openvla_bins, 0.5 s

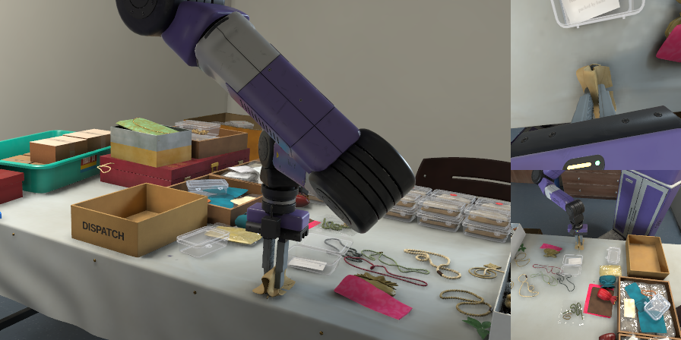R 36 214 1096, -5 97 23, 91 14 -38, 12. Camera 474, 5 -97 -23

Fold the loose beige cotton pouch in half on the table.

127 122 127 133 125 142 14
